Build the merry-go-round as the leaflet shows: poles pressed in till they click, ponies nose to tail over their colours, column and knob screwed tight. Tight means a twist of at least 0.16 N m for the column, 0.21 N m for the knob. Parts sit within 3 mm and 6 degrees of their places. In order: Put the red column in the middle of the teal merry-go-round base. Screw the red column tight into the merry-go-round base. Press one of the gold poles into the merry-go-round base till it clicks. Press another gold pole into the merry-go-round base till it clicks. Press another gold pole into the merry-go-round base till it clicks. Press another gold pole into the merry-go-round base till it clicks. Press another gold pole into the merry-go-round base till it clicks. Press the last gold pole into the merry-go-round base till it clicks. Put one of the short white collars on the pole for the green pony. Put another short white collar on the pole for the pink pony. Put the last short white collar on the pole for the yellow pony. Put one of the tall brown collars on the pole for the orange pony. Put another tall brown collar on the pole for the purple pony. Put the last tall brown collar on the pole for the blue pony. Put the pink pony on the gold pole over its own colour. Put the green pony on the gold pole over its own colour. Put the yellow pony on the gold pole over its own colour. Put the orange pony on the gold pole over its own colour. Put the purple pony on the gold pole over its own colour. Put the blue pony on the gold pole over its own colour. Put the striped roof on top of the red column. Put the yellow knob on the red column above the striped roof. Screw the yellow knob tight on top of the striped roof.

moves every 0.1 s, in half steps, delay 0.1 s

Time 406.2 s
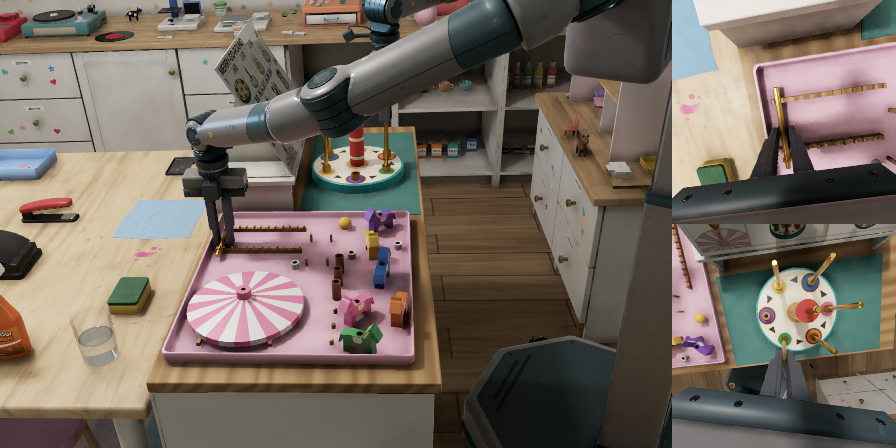C529 R527653653500600500532500595009e592580708 L434693580500600500600500493018e501596536

hold
hold
R503502500
R501508499
R501512499
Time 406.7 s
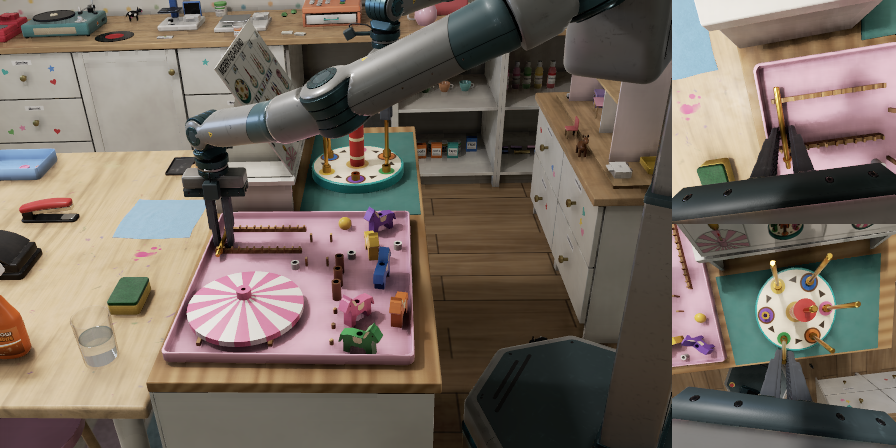C529 R527652654500600500532500595009e592580709 L434692580500600500600500493018e501596536

R503512500
hold
hold
hold
hold
